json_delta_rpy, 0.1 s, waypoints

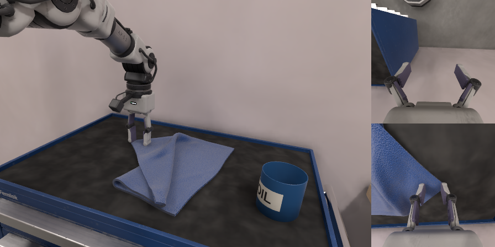R 725 -221 19, 0 0 -100, 5 100 0, 36. L 564 248 198, 0 0 -100, 0 100 0, 96. Camera 150 -551 321, 88 30 -36, 34 -94 5

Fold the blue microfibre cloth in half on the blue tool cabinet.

{"right": {"position": {"x": -0.4, "y": -0.7, "z": -3.8}, "rotation": {"roll": 0.0, "pitch": -0.2, "yaw": 0.5}}, "left": {"position": {"x": 0.0, "y": 0.1, "z": 0.1}, "rotation": {"roll": 0.0, "pitch": -0.1, "yaw": 0.0}}}
